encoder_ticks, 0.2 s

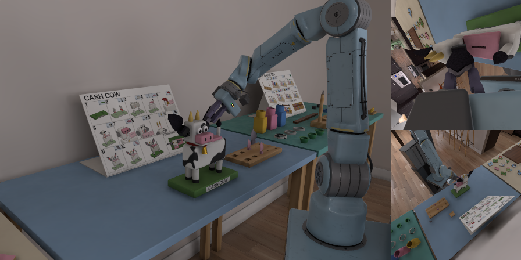R joints 78 4 49 122 33 64 -46, 449 -84 229, 49 50 -72, -32 -66 -68, 18. Torso joints 405. Base. Camera 191 893 461, 29 -92 -27, -95 -31 2
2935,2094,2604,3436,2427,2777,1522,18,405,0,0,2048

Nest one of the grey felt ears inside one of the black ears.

2932,2096,2605,3437,2429,2771,1524,11,405,0,0,2048
